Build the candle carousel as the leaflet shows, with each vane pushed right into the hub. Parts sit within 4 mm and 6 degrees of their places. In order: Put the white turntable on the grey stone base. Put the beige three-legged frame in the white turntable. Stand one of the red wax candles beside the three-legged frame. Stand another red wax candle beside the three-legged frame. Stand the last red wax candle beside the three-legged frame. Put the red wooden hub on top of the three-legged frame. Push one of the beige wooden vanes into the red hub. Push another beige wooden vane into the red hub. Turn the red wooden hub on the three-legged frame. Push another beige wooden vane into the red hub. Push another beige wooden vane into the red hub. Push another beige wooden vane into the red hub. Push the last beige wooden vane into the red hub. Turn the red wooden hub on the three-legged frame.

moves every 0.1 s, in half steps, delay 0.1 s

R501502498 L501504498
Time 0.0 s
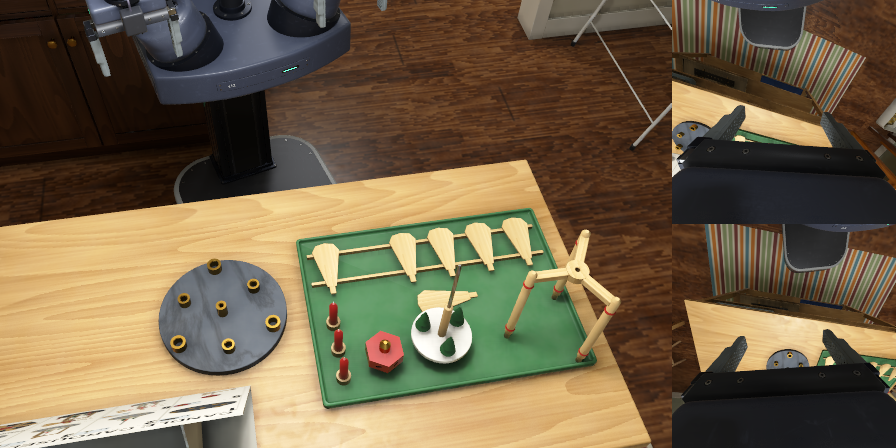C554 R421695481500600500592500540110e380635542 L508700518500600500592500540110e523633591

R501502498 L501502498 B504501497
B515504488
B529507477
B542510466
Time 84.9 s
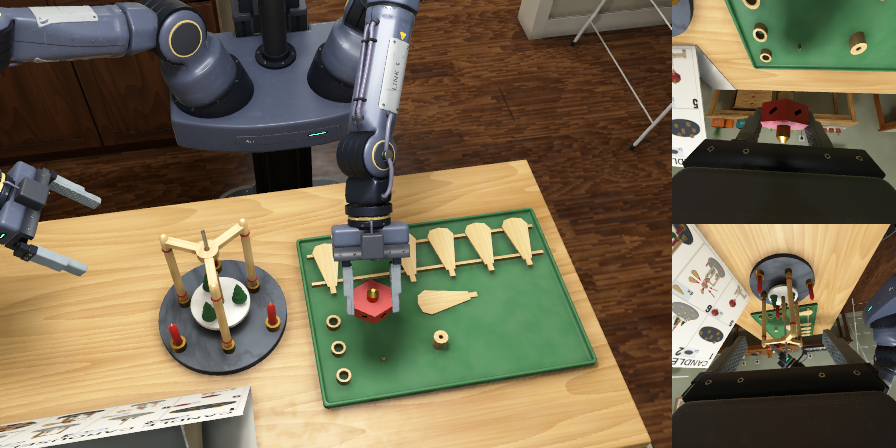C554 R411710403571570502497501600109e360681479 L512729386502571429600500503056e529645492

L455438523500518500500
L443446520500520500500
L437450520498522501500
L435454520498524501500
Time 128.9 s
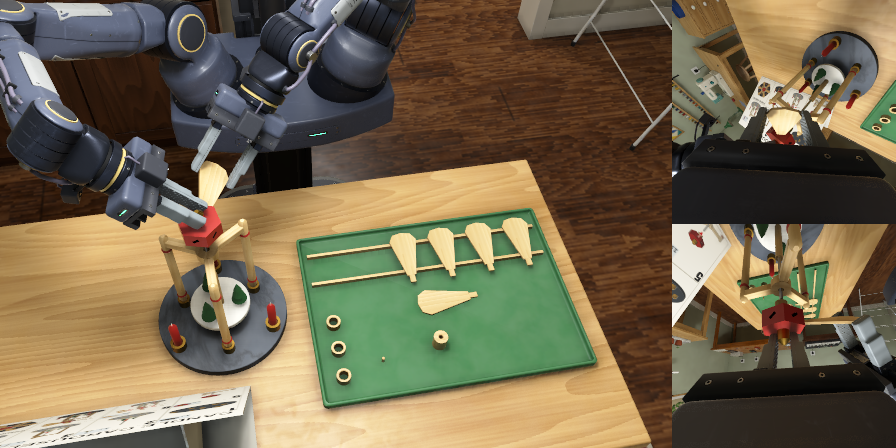C554 R453699404571570501498501600017e374673471 L453706428447567448582557490048e536637509

L502500501
hold
hold
L501502502500500500514
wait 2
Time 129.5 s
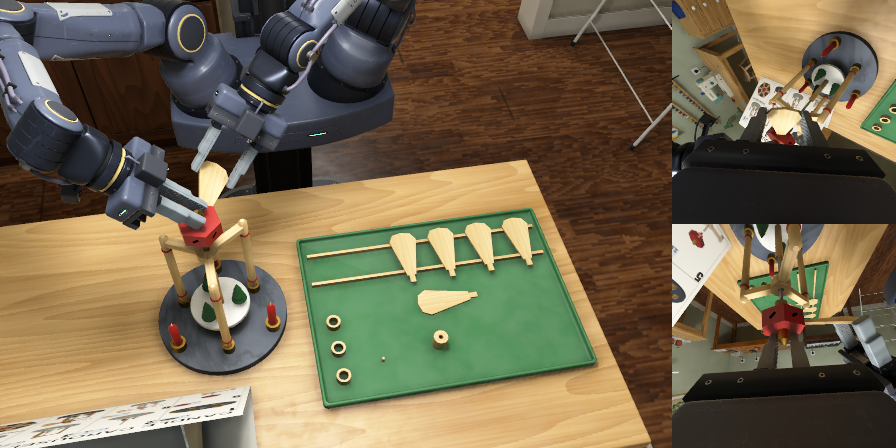C554 R453699404571571501498501600017e374673471 L453706428447567448582557490048e536638509

hold
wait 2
R502502501
hold
L503500503
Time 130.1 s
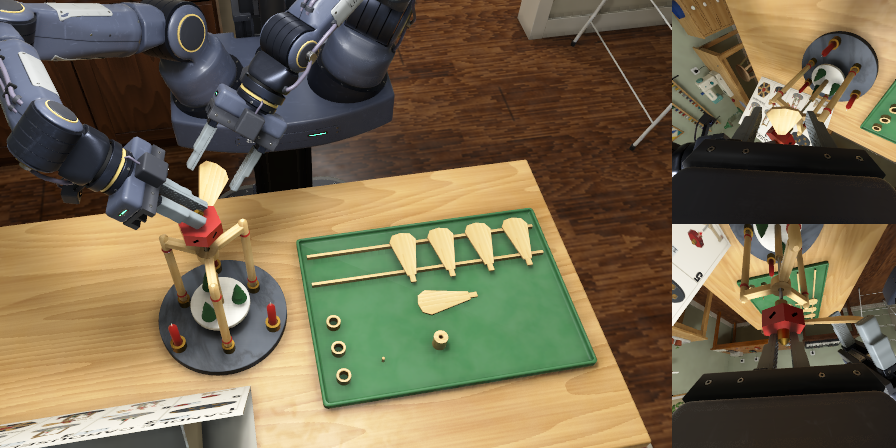C554 R453699404571570501498501600017e374673471 L453706428447567448582557491062e536638509

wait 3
R501500504500500500514
R501500504500500500513
hold
hold
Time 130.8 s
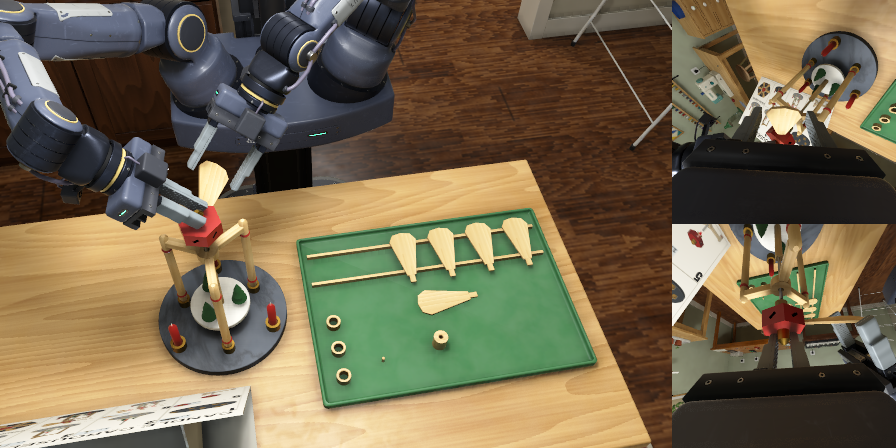C554 R453699404571570501498501600017e374673471 L453706428447567448582557491062e536638509

hold
hold
hold
hold
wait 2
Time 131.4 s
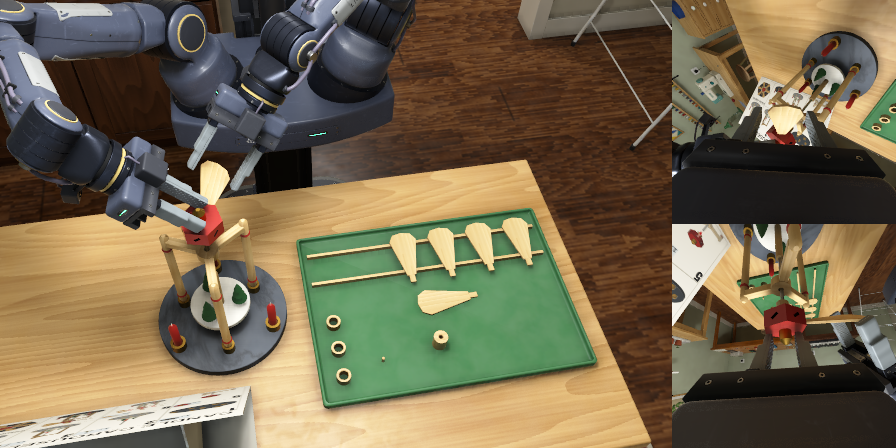C554 R453699404571570501498501600030e374673471 L453706428447567448582557491062e536638509

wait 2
R502502501499500502500 L507494509
R502502501500502506500 L514484515
R503500503500502508500 L525476522
R501500504501502510500 L535474530499498498500
R501502502500504515500 L549486536498496494500
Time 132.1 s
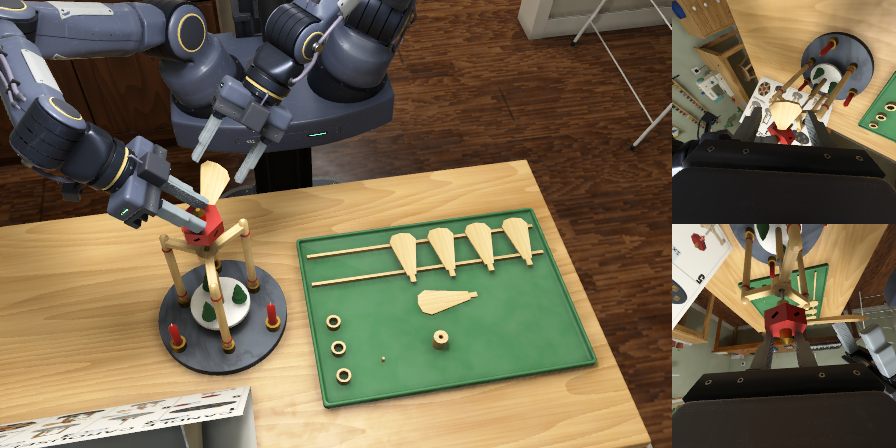C554 R453699404568573501499501600030e376671471 L457702431447567448582557491062e540636515

R501502502500504516500 L560506535497494490503
R501502504500504516500 L570522535494492487500
R501504502500504516500 L569532531494490485500
R501502502500504516500 L571538530495488483495
